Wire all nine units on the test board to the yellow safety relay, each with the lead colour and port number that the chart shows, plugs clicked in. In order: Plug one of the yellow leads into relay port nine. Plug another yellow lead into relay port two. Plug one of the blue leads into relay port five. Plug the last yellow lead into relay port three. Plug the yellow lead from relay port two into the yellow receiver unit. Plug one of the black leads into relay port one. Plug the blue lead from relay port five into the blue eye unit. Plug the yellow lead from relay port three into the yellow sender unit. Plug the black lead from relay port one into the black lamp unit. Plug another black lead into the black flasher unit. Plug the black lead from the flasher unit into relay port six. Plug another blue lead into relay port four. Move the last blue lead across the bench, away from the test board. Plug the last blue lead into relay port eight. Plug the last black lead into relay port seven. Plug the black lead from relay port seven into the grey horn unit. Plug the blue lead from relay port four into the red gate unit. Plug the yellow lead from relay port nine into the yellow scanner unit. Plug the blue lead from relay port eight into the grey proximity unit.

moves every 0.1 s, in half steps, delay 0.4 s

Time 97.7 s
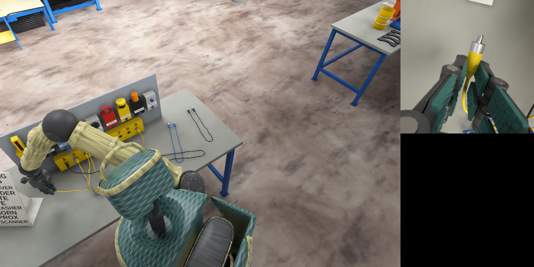C550 R303818421498600500514500599013e383671402

R450474553499552502500e484528513
R450480549500542500500e485534529
R458490544502530501500e487532530
R470496538e489526519
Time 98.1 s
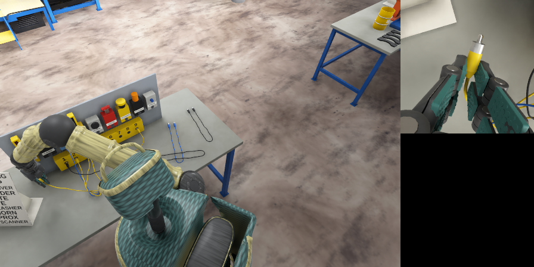C550 R294811430499600502557499582013e380674400

R484498523502504501500e492516512
R494498508e497506505
Re500500500
hold
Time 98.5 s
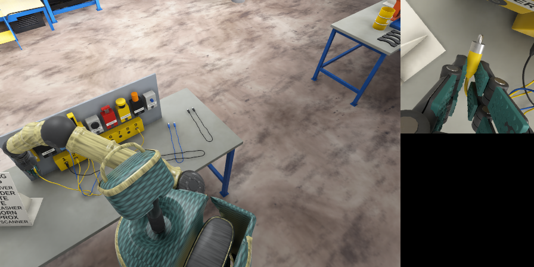C550 R285806439499600502578499562013e377681404

hold
R491500506500502500500
R485500512500504500500
R484500516501504503500
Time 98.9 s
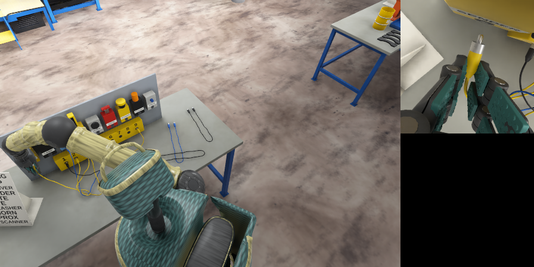C550 R282806444499600503581499559013e376683406

R487500515504502505500
R490496515507500504500
R489496517507500504500
R488496514
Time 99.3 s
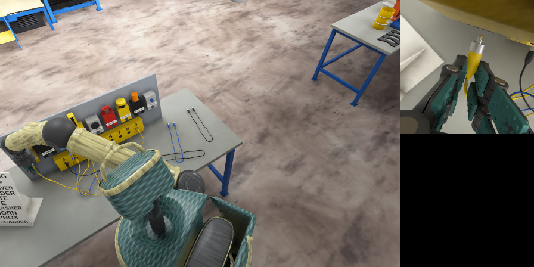C550 R280807445499600503582499557013e376685407

hold
R497496505
R499498502
hold
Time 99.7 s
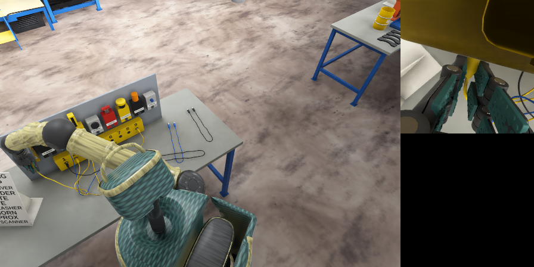C550 R278807448497600505582500557013e375686407

hold
R499496502502500501517
hold
hold
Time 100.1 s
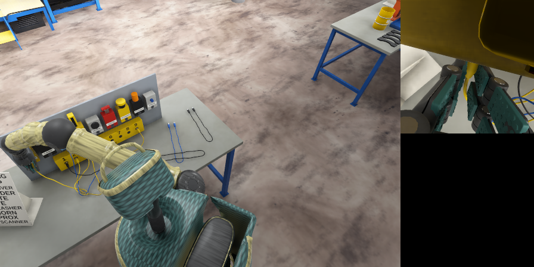C550 R278807448496600506582500557013e375686407

hold
hold
hold
hold
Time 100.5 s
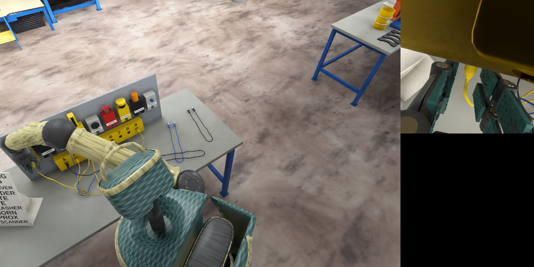C550 R278806448496600506582500557029e375685406

R509490487
R520480470500502500500
R538472451500514500500e523448465
R552474434500528500500e530438462
R561482430500540500500e535438470
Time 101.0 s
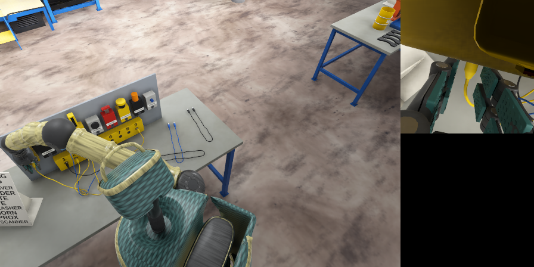C550 R278806448496600506582500557030e375685406

R567494432498548499500e534444482
R571502444497552498500e533452491
R574506458497554498500e531458497
R574510475498556499500e527466496
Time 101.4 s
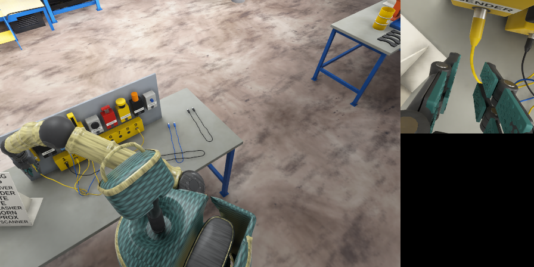C550 R283802440496600507586500551030e380675400

R574512487498558499500
R572516500497558498500e517478492
R571518509497558498500e517480507
R570520518497560501500e512484503
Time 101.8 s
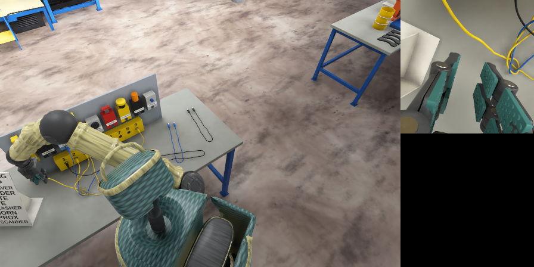C550 R300802426499600507599501513030e387664396

R568520524497560501500e509488494
R565520525498560499500e506492492
R564520526498562499500
R567520533500562500500
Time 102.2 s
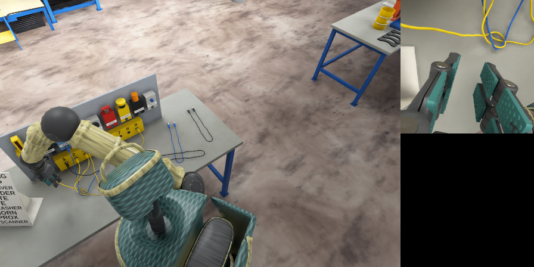C550 R316805426502600505595500470030e391659395

R569518534499560502500
R571518534499560502500
R570518535500560500500
R573520535500560500500
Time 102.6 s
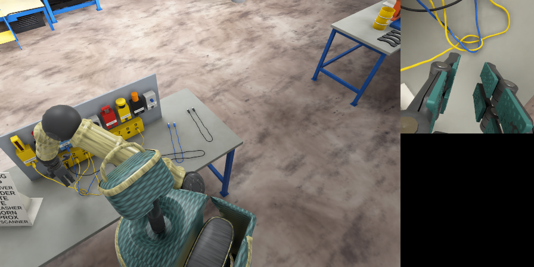C550 R330809431503600503572500431030e393657394

R576520534500560500500
R579520536500560500500
R584520537500560500500
R589522536502558501500e516494547
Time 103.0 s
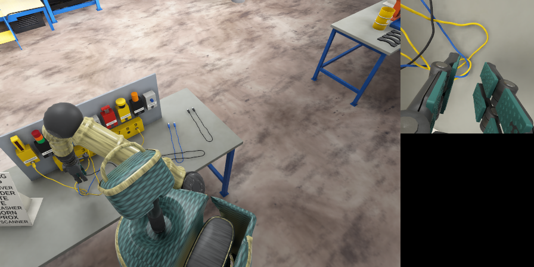C550 R345814438503600501534500406030e394655395

R591522533502556501500e519494554
R593524534502556501500e518498556
R595528535502554501500e516504559
R594540532500550500500
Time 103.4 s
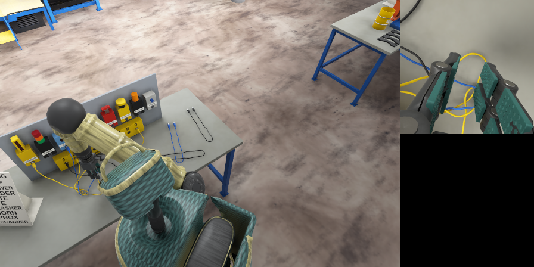C550 R360818445502600499495499400030e395655401

R588552528500546500500
R573562520500540500500
R555560511503532499500
R535548505503518499500
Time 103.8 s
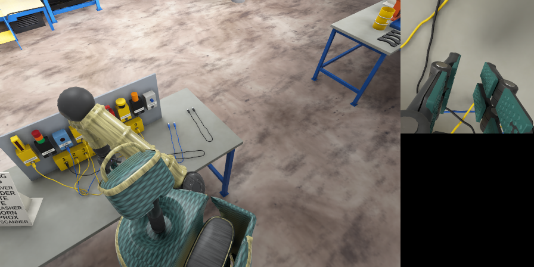C550 R382824454500600500449500414030e400654414

R522532500
R511516498
R504504498500500500500
hold
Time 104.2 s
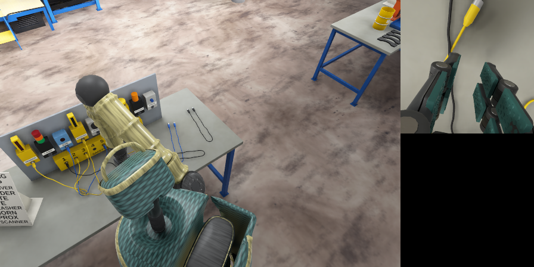C550 R397835458500600499428499431030e406660437

hold
hold
hold
B496500500
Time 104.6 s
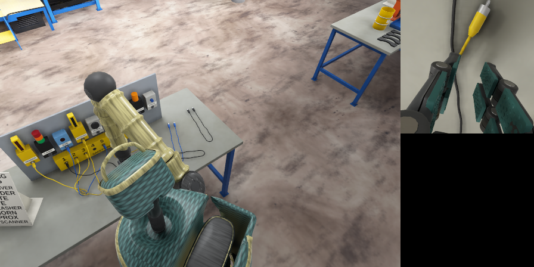C550 R401841459500600500424500435030e408663446

B484500500
B469500503
B457499510
B452499511
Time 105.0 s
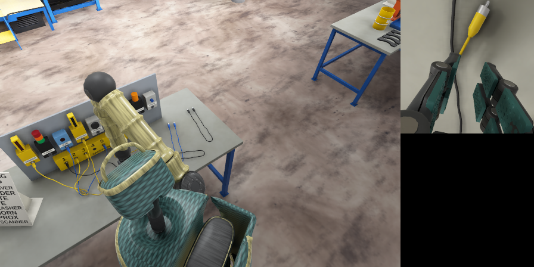C550 R401841458500600500424500435030e408663446

B456498510
B467498509
B482498506
hold
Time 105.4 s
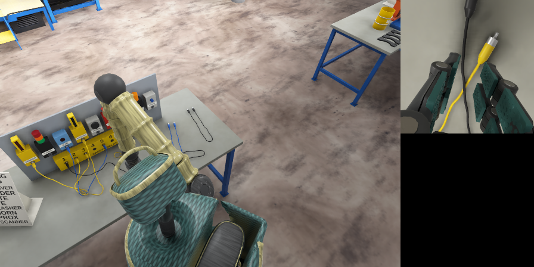C550 R414841455500600500423500436030e421663441

hold
hold
hold
hold
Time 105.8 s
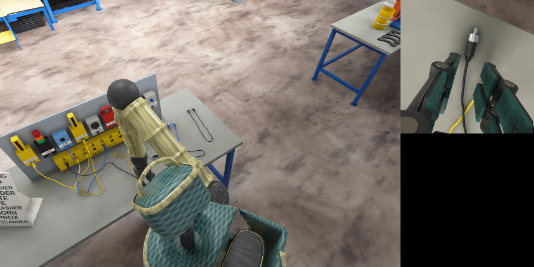C550 R425840447499600500424500435030e432663435

hold
hold
hold
hold
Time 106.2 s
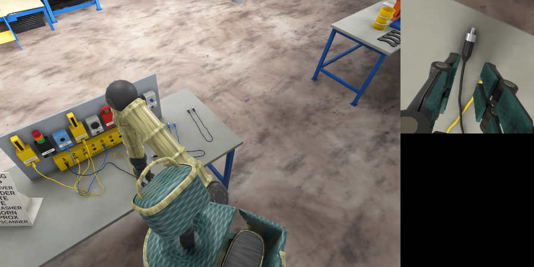C550 R424840447500600500424500435030e431663434

R501514498500498500500 B500500500
R503528499500496500500
R504542501500494500500
R506546502500494500500
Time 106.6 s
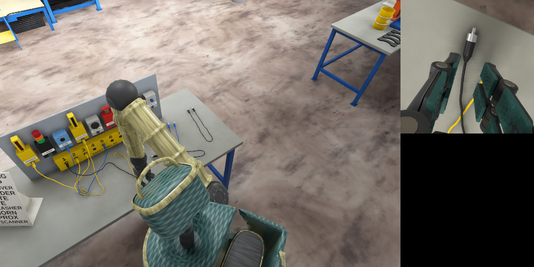C550 R424841447500600500424500435030e432663434

R504538501
R501524498
R499512497
hold
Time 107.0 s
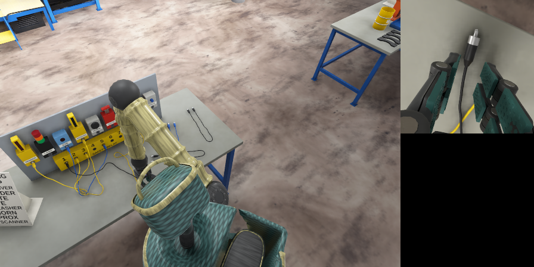C550 R425846447500600500426500433030e432668440

R501502498
hold
R501502498500500500490
R501502498500500500490
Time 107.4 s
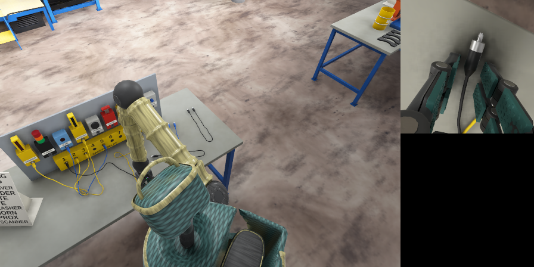C550 R426852447500600500427500432030e433674447

R500502500500500500474
hold
hold
hold
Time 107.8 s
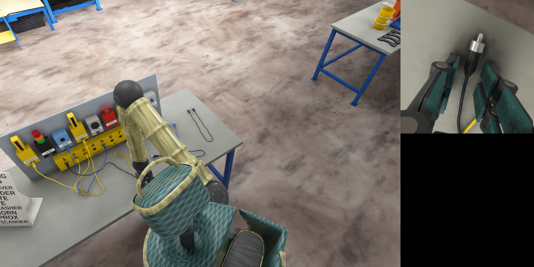C550 R426852447500600500427500432026e433674447

R500498500
R500482500
R498462499500498500500
R492436494500486500500
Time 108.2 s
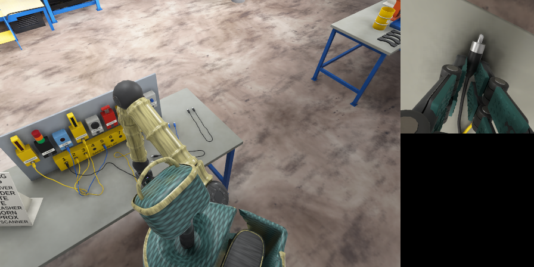C550 R426852447500600500427500432013e433674447

R478420493501474498500
R447432493501464498500
R417454495499458497500
R402472495498452499500e447498399
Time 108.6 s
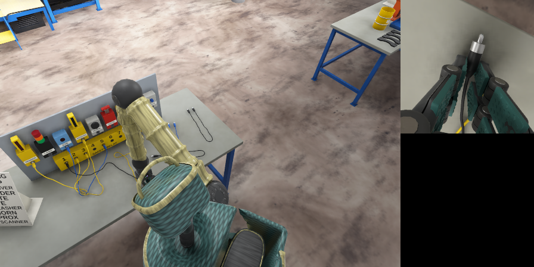C550 R426848447500600500428500431013e433670443

R402476492500450500500e465502426
R409476492500450500500e475502444
R411476489500448500500e481502453
R412478487499446502500e484504463
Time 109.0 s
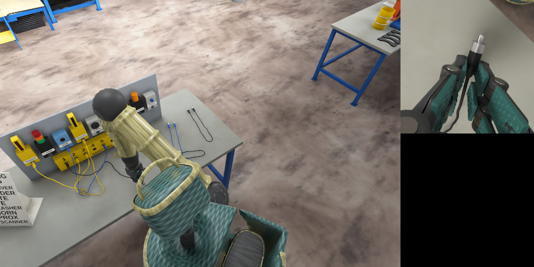C550 R412834446501600500451500413013e424660418

R415480486499446502500e487504469
R419480489500446500500e492504480
R422482491500444500500e492506487
R425482490500444500500e493506493
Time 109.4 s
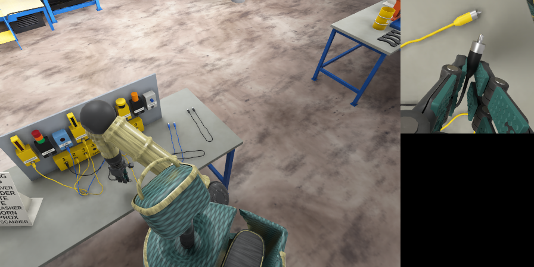C550 R395829444501600500482500402013e418661404

R425480490500444500500
R429480491500444500500
R431480492499444502500
R433480491499444502500
